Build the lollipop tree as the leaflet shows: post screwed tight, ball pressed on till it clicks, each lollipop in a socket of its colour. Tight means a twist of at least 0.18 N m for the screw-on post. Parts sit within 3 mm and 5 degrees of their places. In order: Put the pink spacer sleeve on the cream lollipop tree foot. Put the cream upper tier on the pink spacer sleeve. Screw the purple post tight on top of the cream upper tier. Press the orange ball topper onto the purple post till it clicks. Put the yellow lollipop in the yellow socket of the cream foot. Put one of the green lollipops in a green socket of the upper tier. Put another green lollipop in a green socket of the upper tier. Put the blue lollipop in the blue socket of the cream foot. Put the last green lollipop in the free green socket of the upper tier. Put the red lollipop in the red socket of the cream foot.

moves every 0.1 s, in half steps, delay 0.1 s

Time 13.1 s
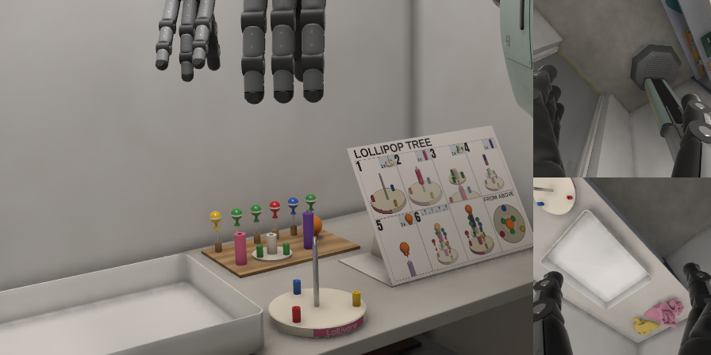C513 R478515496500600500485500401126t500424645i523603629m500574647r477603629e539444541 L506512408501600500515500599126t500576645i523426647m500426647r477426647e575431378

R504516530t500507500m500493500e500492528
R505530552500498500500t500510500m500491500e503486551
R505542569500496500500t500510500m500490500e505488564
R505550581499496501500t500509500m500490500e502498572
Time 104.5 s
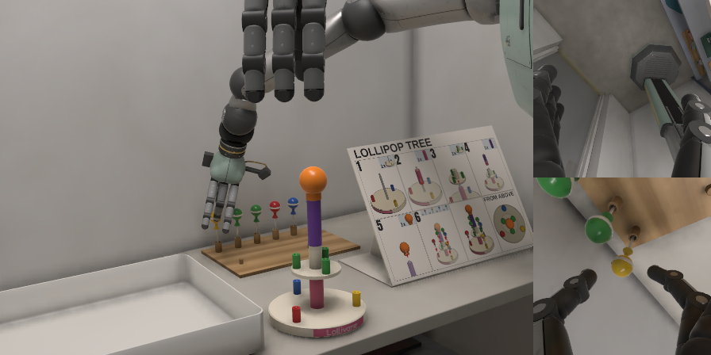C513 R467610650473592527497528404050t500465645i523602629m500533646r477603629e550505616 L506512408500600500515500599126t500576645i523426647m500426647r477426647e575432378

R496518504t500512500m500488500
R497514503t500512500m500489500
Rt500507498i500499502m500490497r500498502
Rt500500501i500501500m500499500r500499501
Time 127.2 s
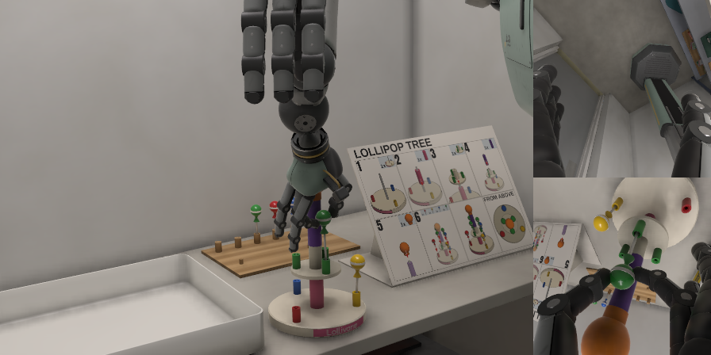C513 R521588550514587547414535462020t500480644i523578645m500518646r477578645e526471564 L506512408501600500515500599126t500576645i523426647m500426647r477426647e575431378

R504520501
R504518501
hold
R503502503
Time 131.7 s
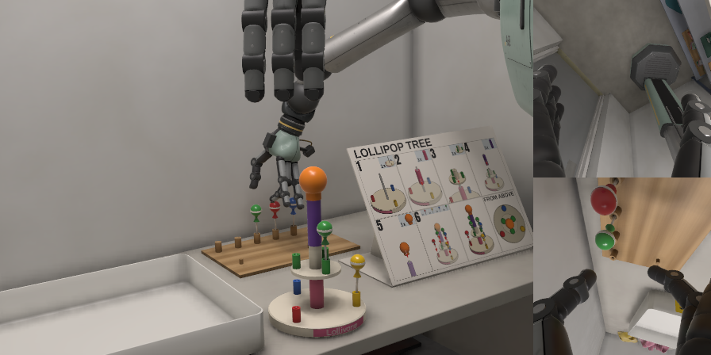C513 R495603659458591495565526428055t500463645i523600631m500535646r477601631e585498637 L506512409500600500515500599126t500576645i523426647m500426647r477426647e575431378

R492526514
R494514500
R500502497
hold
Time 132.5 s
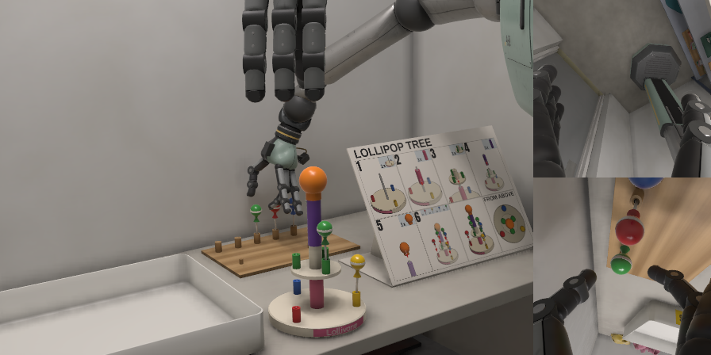C513 R493607663458591494567526430055t500463645i523600631m500535646r477601631e581501636 L506512409500600500515500599126t500576645i523426647m500426647r477426647e575431378

R499496496
hold
R503496497
hold
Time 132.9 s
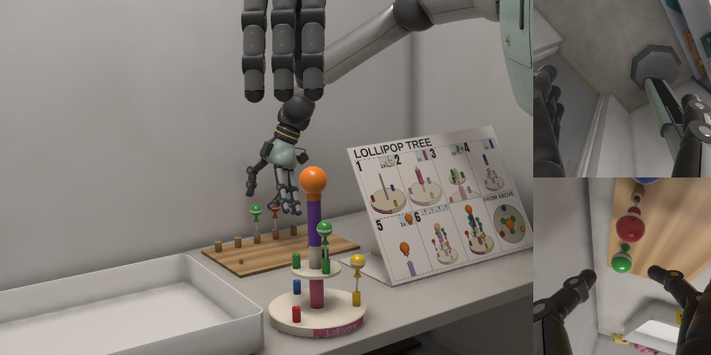C513 R493607663458591494567526430055t500463645i523600631m500535646r477601631e581501636 L506512408501600500515500599126t500576645i523426647m500426647r477426647e575431378

hold
R497508497t500503500i500502498m500497500r500502498
R493518496t500506500m500494500
R490522496t500510500m500490500
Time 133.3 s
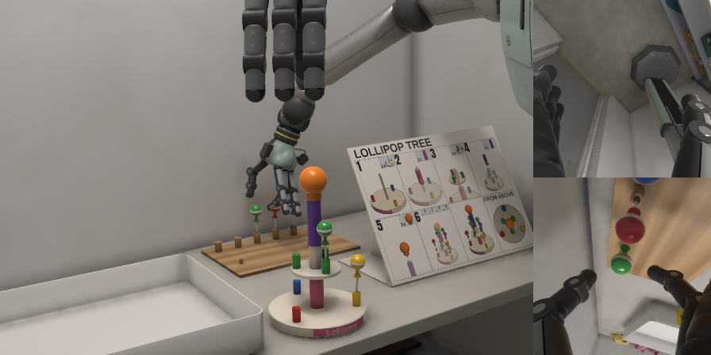C513 R492609663458591494567526430051t500465645i523600632m500533646r477600631e579502635 L507512408500600500515500599126t500576645i523426647m500426647r477426647e575431378

R491520497t500511500m500489500
R494516497t500511500i500503497m500488500
R496512496t500502500m500499500
Rt500508498i500502498m500488496r500501499
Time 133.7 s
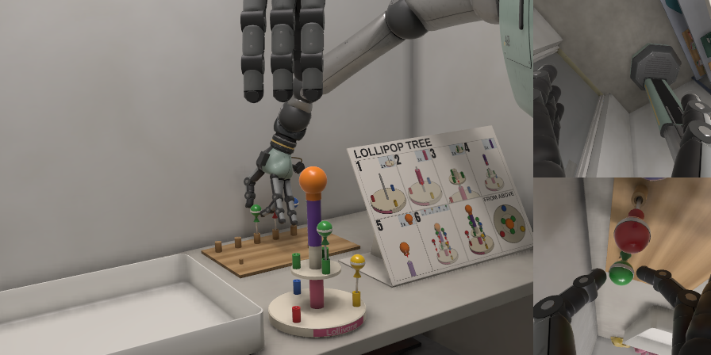C513 R490614662459591494567526430029t500475645i523599632m500522647r477600632e576505633 L506512408500600500515500599126t500576645i523426647m500426647r477426647e575431378

Rt500501500i500503497m500499500r500503497
Rt500504501m500497501r500503497
Rt500505499m500494498r500503497
R501496499t500516494i500501499m500476489r500500499
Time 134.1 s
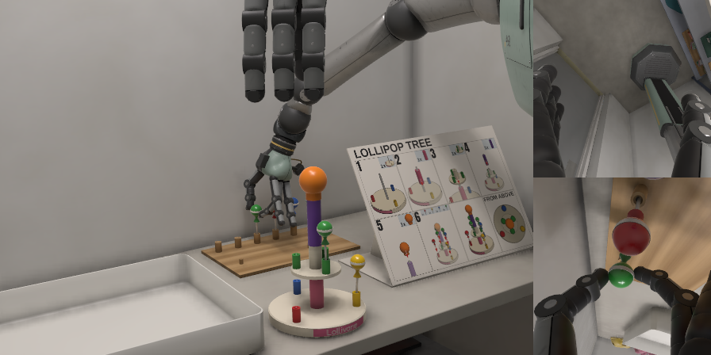C513 R490614662458591494567526430023t500478645i523598633m500519646r477599632e576505633 L506512408500600500515500599126t500576645i523426647m500426647r477426647e575431378

R501488499t500524488i500498502m500464479r500497502
R503474497t500523489i500495504m500467482r500495504
R504458499t500524490i500494504m500467483r500496503
R503446494500498500500t500523490i500495504m500466482r500497502
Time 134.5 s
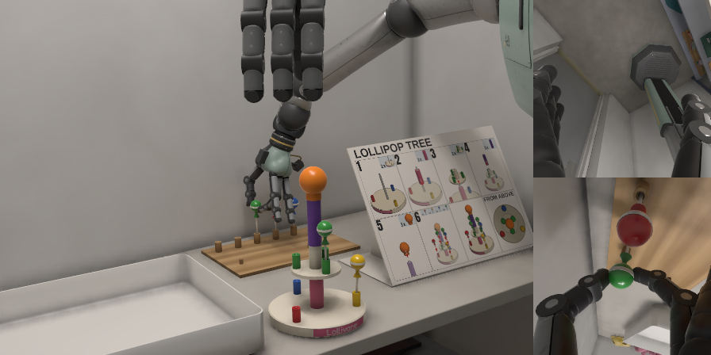C513 R490609663458591494567526430019t500480644i523593637m500517645r477592638e578502634 L506512409501600500515500599126t500576645i523426647m500426647r477426647e575431378

R505444477500494500500i500495503r500498501
R508452458500488500500i500494503
R512466442499478499500
R514478435499468499500i500494503r500503498
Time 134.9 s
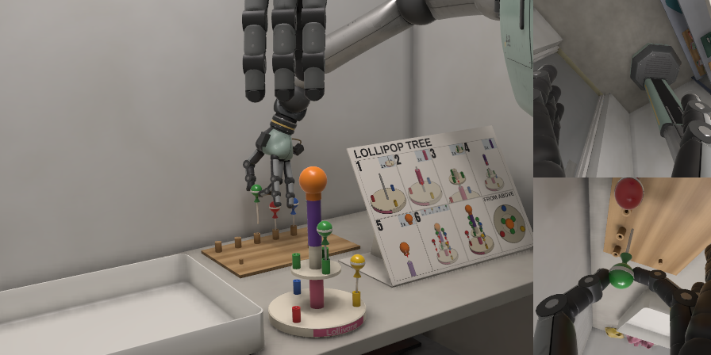C513 R491599654459591490573526437019t500480644i523586641m500517645r477585642e584496637 L507512408500600500515500599126t500576645i523426647m500426647r477426647e575431378

R512484433497464500500i500493504m500467483
R511484432496464499500
R511482432497464497500
R514482432499464499500
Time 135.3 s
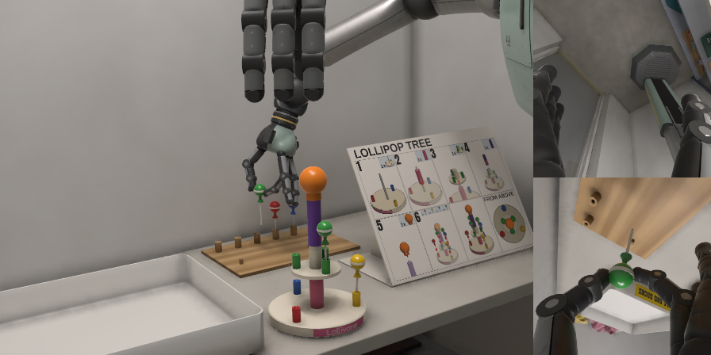C513 R494596640464591478588524459019t500480644i523580645m500517645r477586642e585494637 L506512409501600500515500599126t500576645i523426647m500426647r477426647e575431378

R514482429499464499500
R514484432499464499500
R512482431499462499500
R512484431499464499500
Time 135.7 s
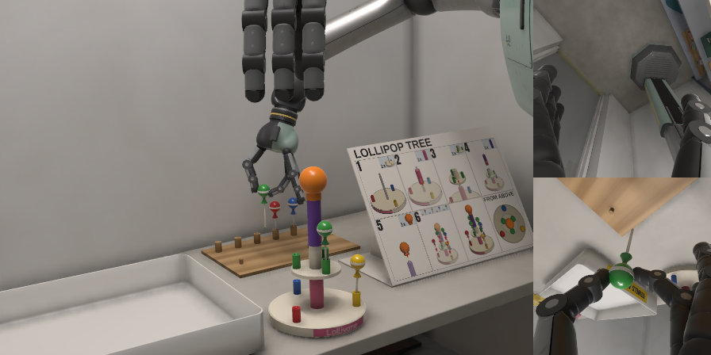C513 R496593624473591468596523485019t500480644i523579645m500517645r477586642e584492637 L506512408500600500515500599126t500576645i523426647m500426647r477426647e575431378

R509484431499464499500
R512482431497464497500
R514482432497464497500
R512482431499464499500
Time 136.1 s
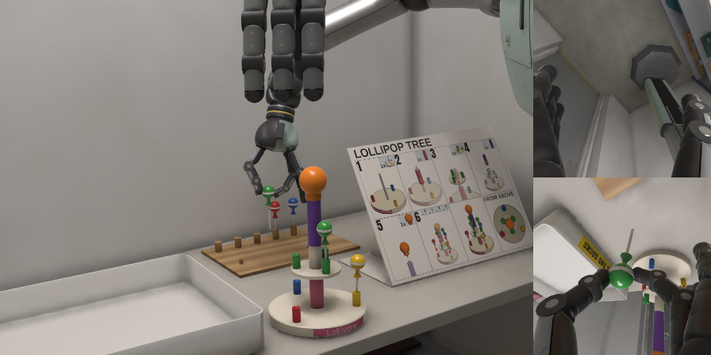C513 R499589609484591461597522511019t500480644i523579645m500517645r477586642e579490635 L506512408501600500515500599126t500576645i523426647m500426647r477426647e575431378

R511484429499464499500
R512484431500464497500
R512484431500464497500
R512482431499464499500
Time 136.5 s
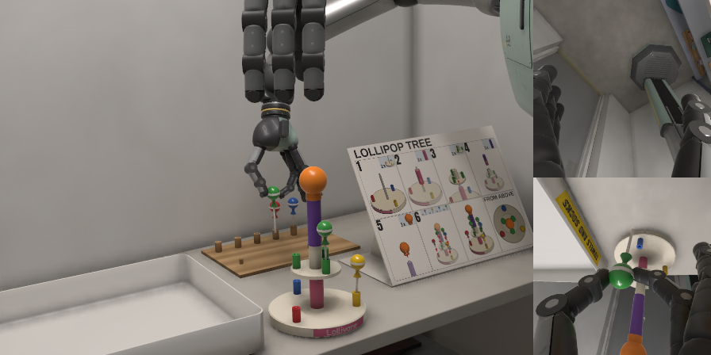C513 R501586594497591458590521537019t500480644i523579645m500517645r477586642e572487632 L506512408500600500515500599126t500576645i523426647m500426647r477426647e575431378

R511482432499464499500
R512482431500464497500
R514482429500464497500
R512482428500464497500
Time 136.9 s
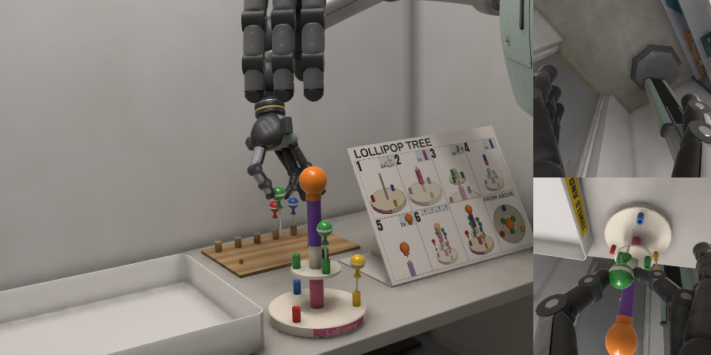C513 R503582579509591459577520561019t500480644i523579645m500517645r477586642e563484627 L506512408501600500515500599126t500576645i523426647m500426647r477426647e575431378

R512484431501464499500
R512484433500466500500
R515490439499474499500
R518498448499484499500
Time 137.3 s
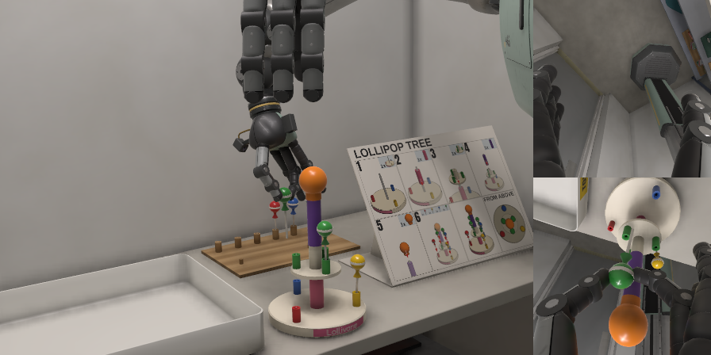C513 R506580564520591463560519578019t500480644i523579645m500517645r477586642e554481620 L506512408501600500515500599126t500576645i523426647m500426647r477426647e575431378

R518510467500492500500
R515516487
R510512499
hold
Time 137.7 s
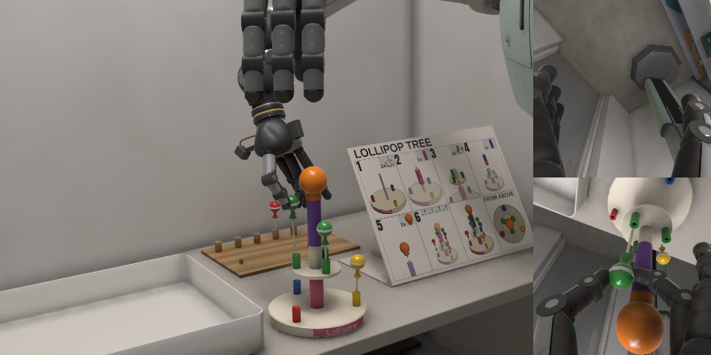C513 R508582560521591464557519580019t500480644i523579645m500517645r477586642e553482619 L506512408501600500515500599126t500576645i523426647m500426647r477426647e575431378

hold
hold
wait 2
R504500501
hold
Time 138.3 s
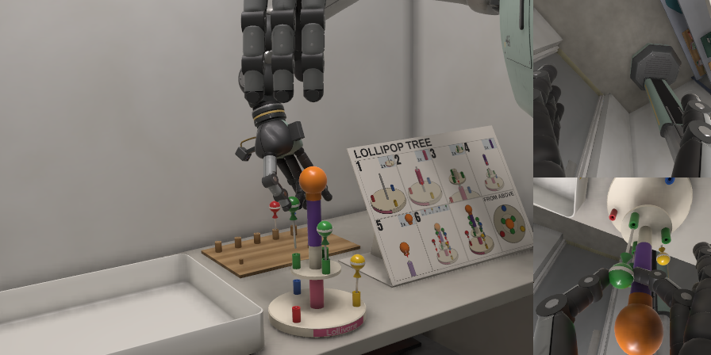C513 R508582560521591463558519580019t500480644i523579645m500517645r477587642e553483619 L506512408501600500515500599126t500576645i523426647m500426647r477426647e575431378

hold
hold
R503504500499500501500
R504510499
R504510499499500501500
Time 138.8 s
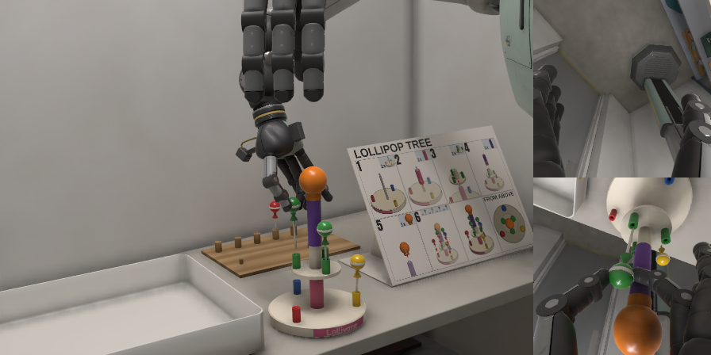C513 R509584560521590463557519580019t500480644i523579645m500517645r477587642e553484620 L506512408501600500515500599126t500576645i523426647m500426647r477426647e575431378

hold
R503504500
R503506500
R504510501
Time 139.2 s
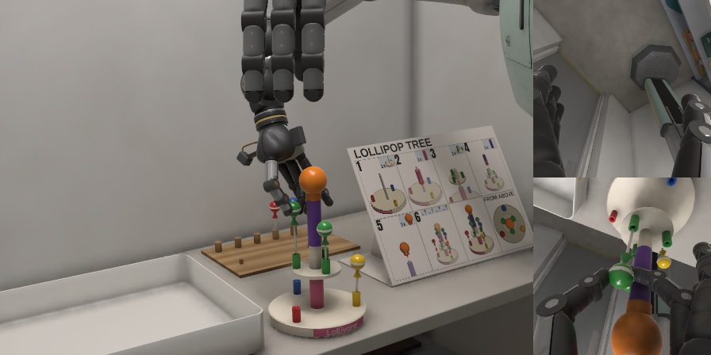C513 R509585560521590462557520579019t500480644i523579645m500517645r477587642e553484620 L506512408500600500515500599126t500576645i523426647m500426647r477426647e575431378

R504512501
R503516500
R501520501
R501520501
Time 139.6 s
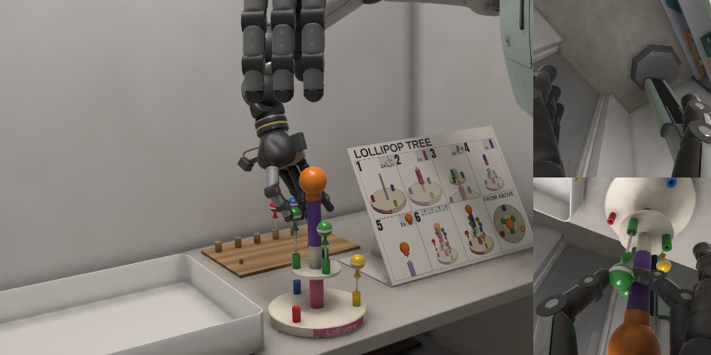C513 R509589560521590462557520579019t500480644i523579645m500517645r477587641e552486619 L506512408500600500515500599126t500576645i523426647m500426647r477426647e575431378

R503516500t500522490m500468484
R503508500
hold
hold
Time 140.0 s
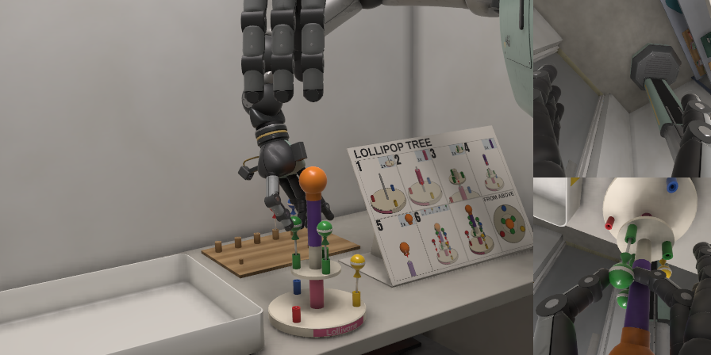C513 R509592560521590462557520579019t500480644i523579645m500517645r477587641e552488619 L506512408501600500515500599126t500576645i523426647m500426647r477426647e575431378

Rt500517493m500475489r500501499
R503498500500498500500t500506498m500491497r500501500
Rt500499500m500500501
R501500501500502500500m500501500r500501499
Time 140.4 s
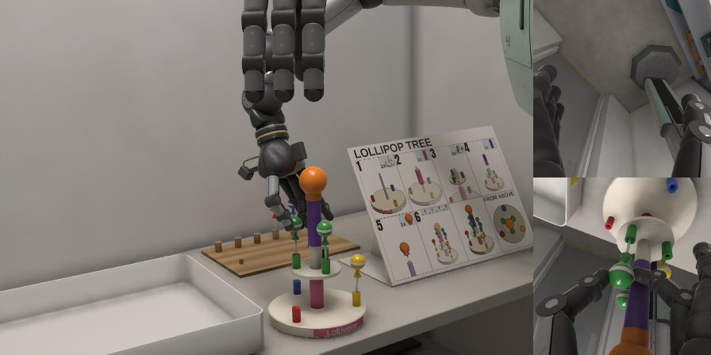C513 R509592560521590463557520580022t500479644i523579645m500518646r477586642e552488619 L506512408500600500515500599126t500576645i523426647m500426647r477426647e575431378

R501500501500502500500t500499500
Rm500500499
R500494503t500497500m500502499
R494486509t500492500i500508496m500508500r500506497
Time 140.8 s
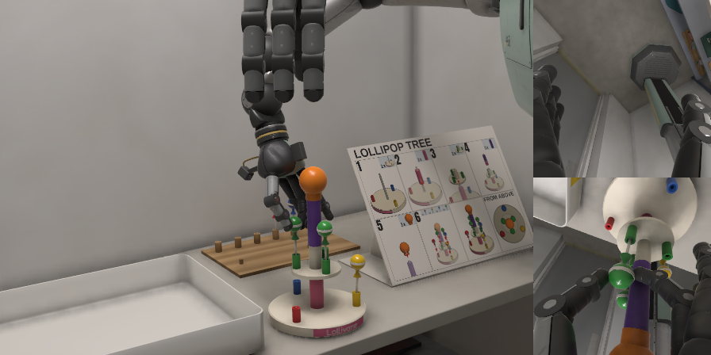C513 R509591560521590462557520580025t500477644i523579645m500520645r477586641e552488619 L506512408501600500515500599126t500576645i523426647m500426647r477426647e575431378

R486474520t500487501i500514492m500513501r500511493
R479466533500502500500t500487501i500514492m500514501r500512491
R486474554500506500500i500511492r500510492e511480508
R496490575500514503500t500495500i500508494r500507494e531488525
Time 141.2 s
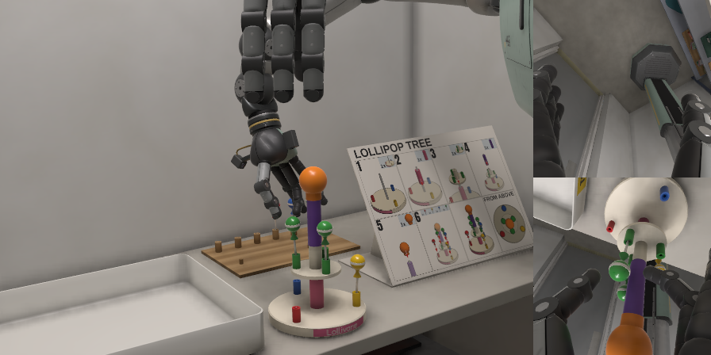C513 R505586568520590462559520578051t500465645i523594636m500534646r477598633e554484620 L506512408501600500515500599126t500576645i523426647m500426647r477426647e575431378

R506504588501524504500
R512510590501532504500i500505496
R513512589501536504500i500504496
R513514586504536504500i500504496e563526539
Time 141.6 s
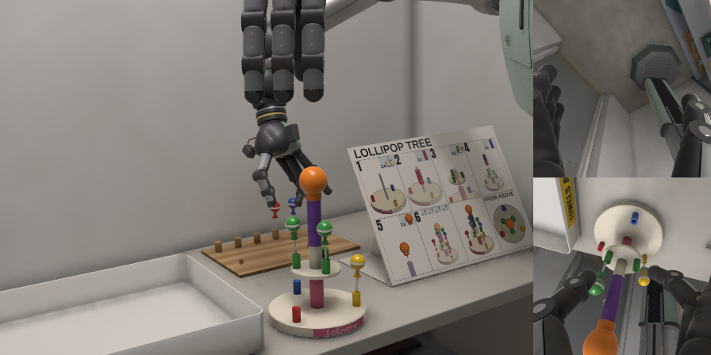C513 R506588587508591460574521563055t500462645i523599633m500535646r477602630e567486629 L506512408500600500515500599126t500576645i523426647m500426647r477426647e575431378

R512512585504536504500e561528532
R512512582504536504500i500502498e558518529
R512512582504534504500
R513512583504534504500
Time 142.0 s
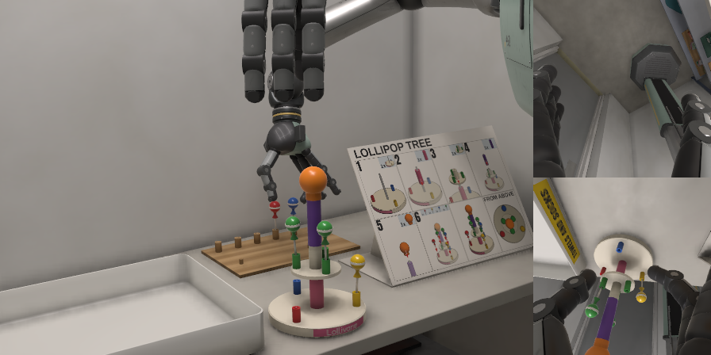C513 R508591606495592462588522542055t500462645i523597634m500535646r477602630e580490636 L506512408501600500515500599126t500576645i523426647m500426647r477426647e575431378

R513512583504536504500i500502498
R512512582506536503500i500503497
R512512582506536503500
R512512582504536501500
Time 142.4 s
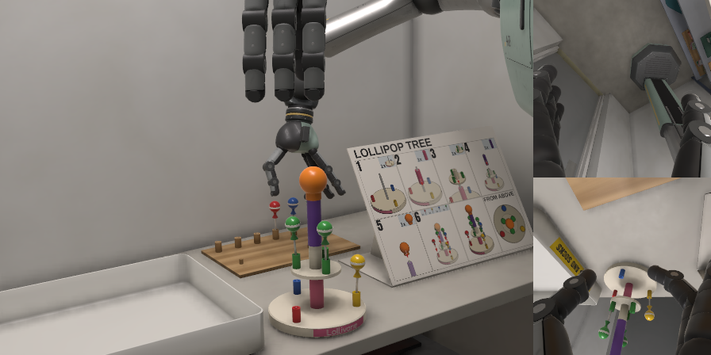C513 R511594624483593468596523517055t500462645i523595636m500535646r477602630e590493639 L506512408500600500515500599126t500576645i523426647m500426647r477426647e575431378

R513512583504536501500i500505496
R512512582506534503500
R511512583507536501500i500504497
R511512581507536501500i500504496
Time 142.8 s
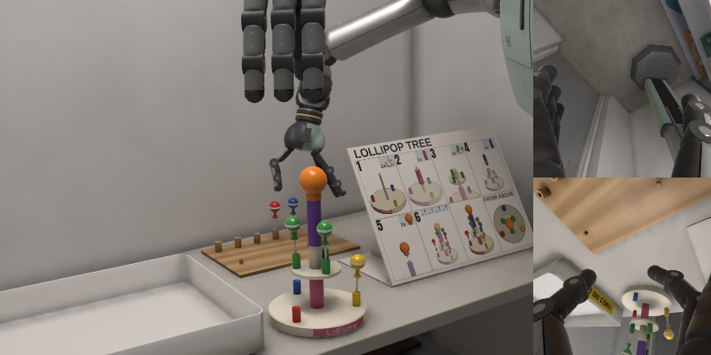C513 R513597643475594477597524491055t500462645i523599632m500535646r477602630e596495640 L506512408500600500515500599126t500576645i523426647m500426647r477426647e575431378

R511512581507536501500i500504497
R511512581504534501500e500500497
R512512582506536500500
R511512581506534500500
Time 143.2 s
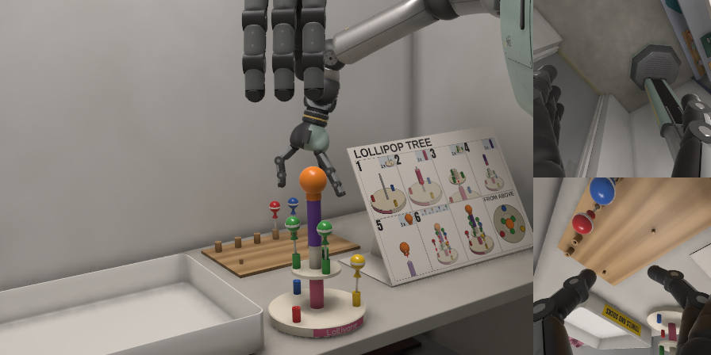C513 R515600662470595488591525466055t500462645i523602629m500535646r477602630e597496640 L506512409500600500515500599126t500576645i523426647m500426647r477426647e575431378

R509514573506528500500
R506514562506520500500
R502520538503512500500
R496524513
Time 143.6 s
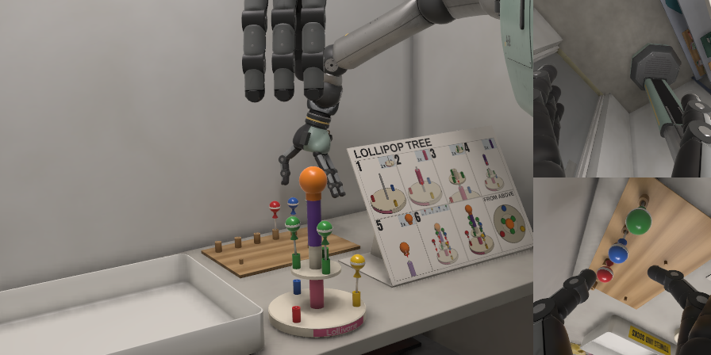C513 R516605676469595495584526453055t500462645i523602629m500535646r477602630e592498639 L506512409500600500515500599126t500576645i523426647m500426647r477426647e575431378

R496516501
hold
hold
hold
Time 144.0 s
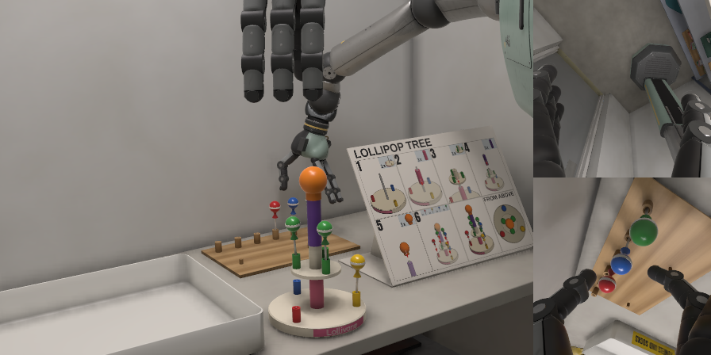C513 R515607676469595496584526453055t500462645i523602629m500535646r477602630e591499638 L506512409501600500515500599126t500576645i523426647m500426647r477426647e575431378

hold
hold
R500496497
hold
hold
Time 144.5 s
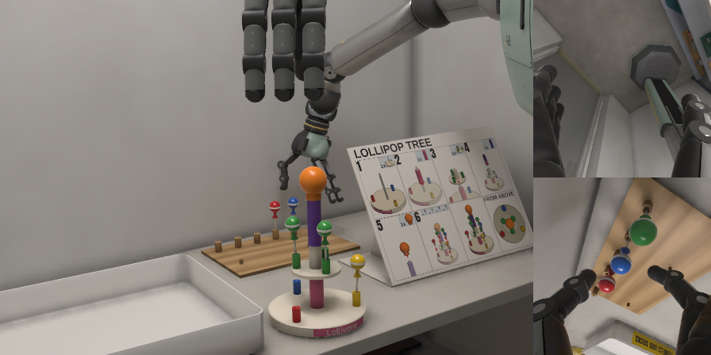C513 R515607676469595496584526453055t500462645i523602629m500535646r477602630e591499638 L506512409500600500515500599126t500576645i523426647m500426647r477426647e575431378

hold
R499508496t500503500m500497500
R496518496t500507500m500493500
R493522496t500510500m500490500
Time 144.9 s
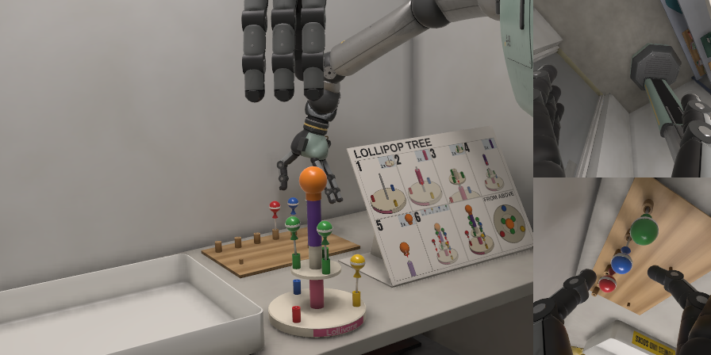C513 R515608676469595496584526453053t500463645i523602629m500534646r477602630e589500638 L507512408500600500515500599126t500576645i523426647m500426647r477426647e575431378

R493522496t500512500m500489500
R494518497t500512500m500489500
R496512496t500503499m500496499
R500504497t500512496i500496503m500482494r500497503
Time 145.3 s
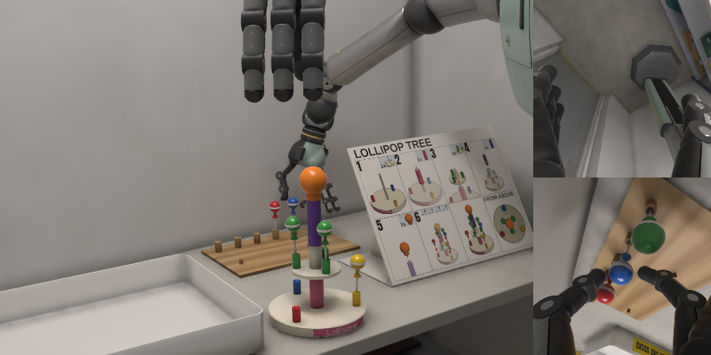C513 R513613676469595496584525453028t500476645i523602629m500522646r477602630e586503637 L506512409501600500515500599126t500576645i523426647m500426647r477426647e575431378

Rt500502500i500501500m500499500r500501499
Rt500499501r500501499
Rt500509497i500499501m500486495r500499501
R501496499t500520492i500495504m500470485r500497502
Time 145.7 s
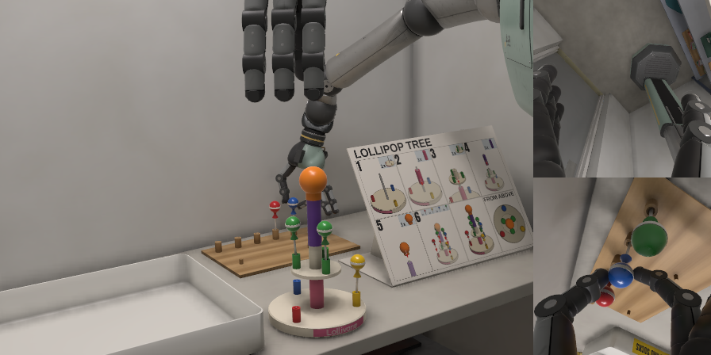C513 R513614676469595496584526453025t500477644i523602630m500519646r477600631e586503637 L506512409500600500515500599126t500576645i523426647m500426647r477426647e575431378

R501486499t500527487i500494505m500463478r500495504
R501474496t500526488i500494505m500465480r500493505
R503458497t500526488i500494505m500465480r500494505
R503446491500498500500i500493505r500493505
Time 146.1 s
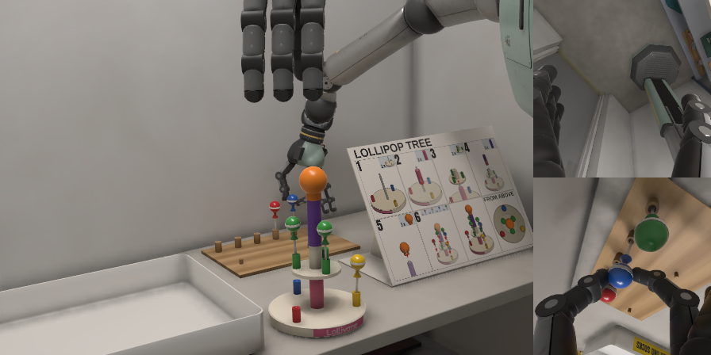C513 R513610676469595496584526453019t500479643i523595635m500516645r477594636e588501638 L506512409501600500515500599126t500576645i523426647m500426647r477426647e575431378

R503448469500494500500t500525489i500493504m500465481r500493504
R498458442499488499500i500493504r500496503
R497476418499478499500i500493504m500466481r500495503
R495490402497470500500t500524490i500493504r500495503
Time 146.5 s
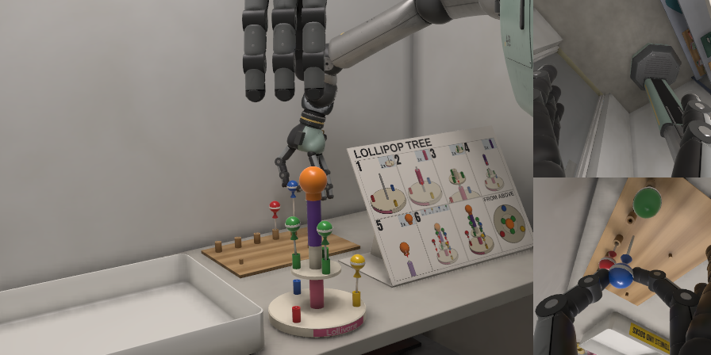C513 R512601667469595493587526459019t500480643i523587640m500516645r477588640e594496639 L507512409500600500515500599126t500576645i523426647m500426647r477426647e575431378

R495496397497466500500t500523490i500493504m500466482r500499501e503490503
R495496397497464500500m500467482r500499501e494488500
R495496397497464500500i500496502
R495496397497466497500m500467483r500503498
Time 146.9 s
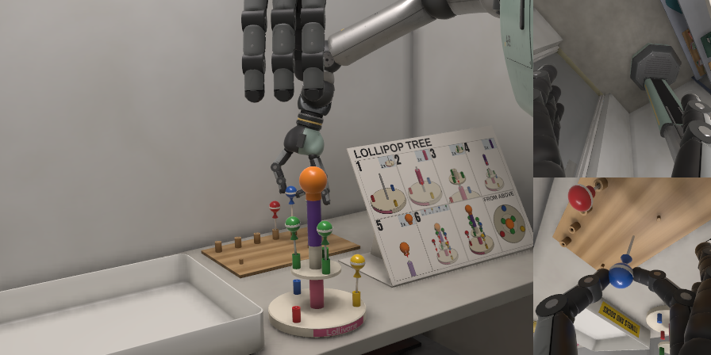C513 R511600645472595484595525482019t500480644i523580645m500516645r477586642e595495639 L506512409501600500515500599126t500576645i523426647m500426647r477426647e575431378

R496496398497466497500
R495498397497466500500
R492498397497466500500
R491496395497466497500
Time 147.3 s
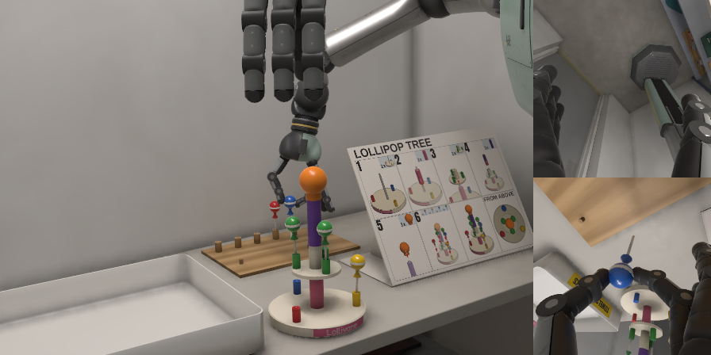C513 R509600622478595476597524507019t500480644i523578645m500516645r477587642e590494638 L506512408501600500515500599126t500576645i523426647m500426647r477426647e575431378

R492494397497466497500t500522491m500468484e449492486
R495494397499466499500e448490485
R495494400499466499500e445492479
R496496401499468499500
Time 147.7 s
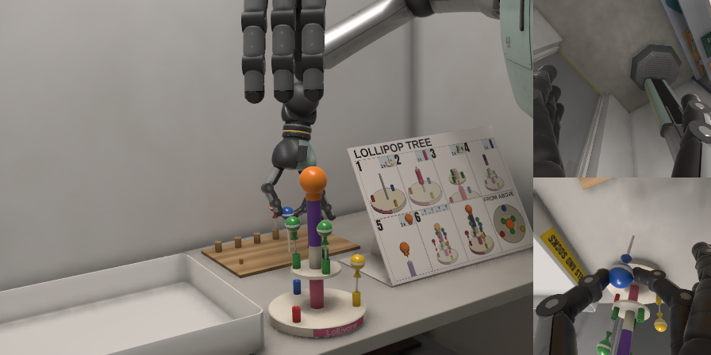C513 R507599600487595471592523532019t500480644i523578645m500517645r477587642e579493635 L506512408500600500515500599126t500576645i523426647m500426647r477426647e575431378

R504500414499480499500t500521491m500470484
R511504426t500520492m500470485
R515506445m500471486
R517504460
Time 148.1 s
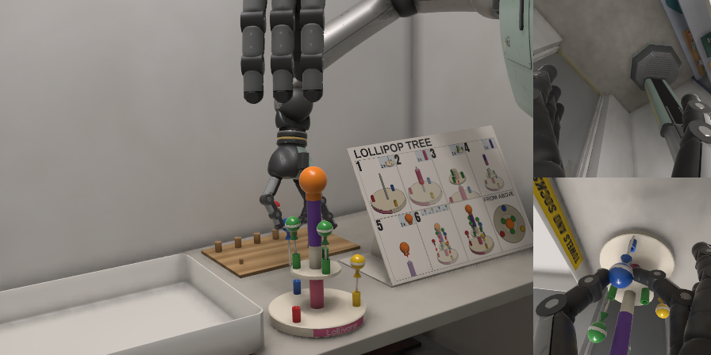C513 R508600581492595469588522543019t500480644i523578645m500517645r477587642e572494632 L506512408501600500515500599126t500576645i523426647m500426647r477426647e575431378

R513504473
R511504480
R508502489
R504498496
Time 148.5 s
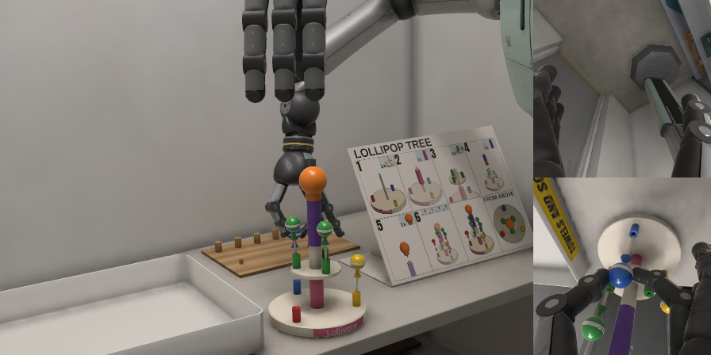C513 R510601576491595469588522542019t500479644i523578645m500517645r477587641e572494632 L506512408500600500515500599126t500576645i523426647m500426647r477426647e575432378

hold
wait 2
Rt500519492m500472486
R501500501
hold
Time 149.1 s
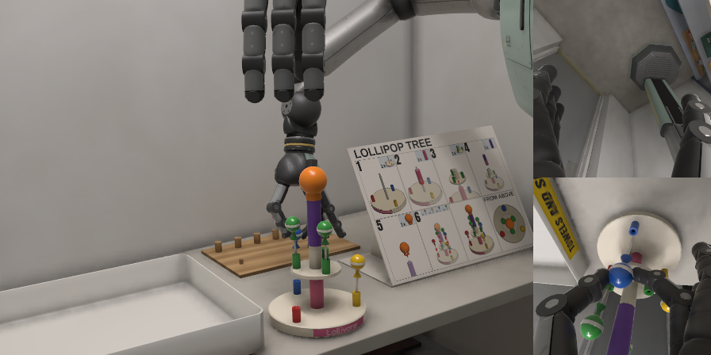C513 R510601576491595469588522542019t500479644i523578645m500517645r477587641e572494632 L506512408500600500515500599126t500576645i523426647m500426647r477426647e575431378

hold
hold
R503504500499500504500
R503510500497500506500
R504510501
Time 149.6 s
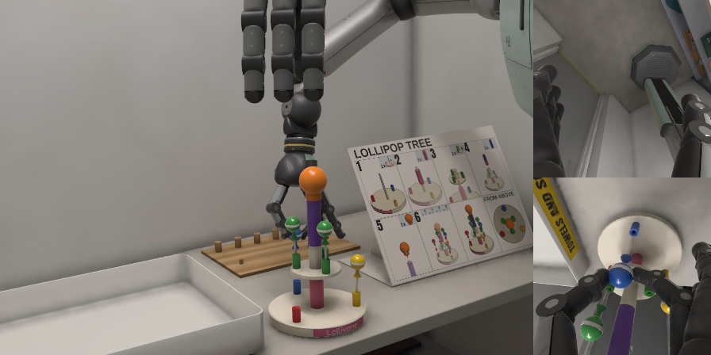C513 R510602576490594468587524542019t500479644i523578645m500517645r477587641e573495633 L506512408501600500515500599126t500576645i523426647m500426647r477426647e575432378

R503504500
R501504499
R501508499
R503510500
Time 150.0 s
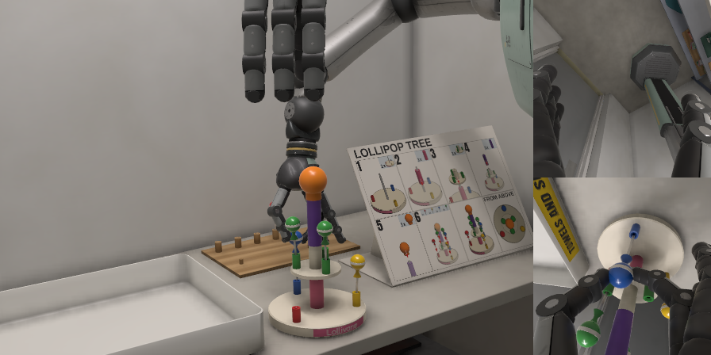C513 R510604576489594467587525542019t500479644i523578645m500517645r477587641e572496632 L506512408500600500515500599126t500576645i523426647m500426647r477426647e575431378

R503512500
R503516500
R503520500
R503518500
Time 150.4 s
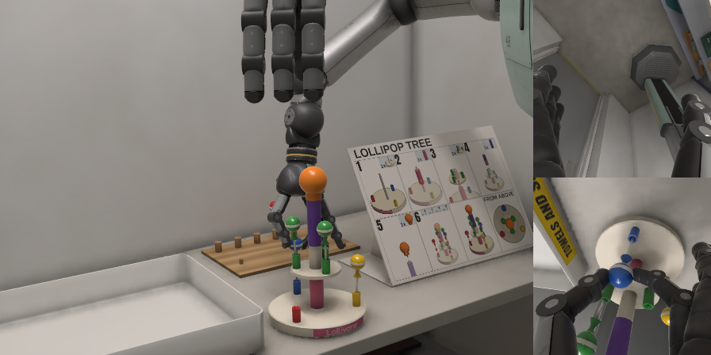C513 R510607576489594468587525542019t500479644i523578645m500517645r477587641e572498632 L506512408500600500515500599126t500576645i523426647m500426647r477426647e575431378

R501516499
R501510499
hold
hold
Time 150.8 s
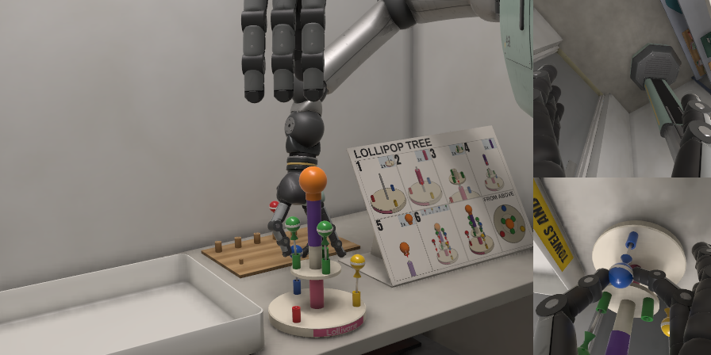C513 R510610576489594468587525542019t500479644i523578645m500517645r477587641e571499631 L506512408500600500515500599126t500576645i523426647m500426647r477426647e575431378

Rt500515494m500478490r500501499
Rt500505499m500492498r500501500
Rt500499500m500500501
Rm500501500r500501499
hold
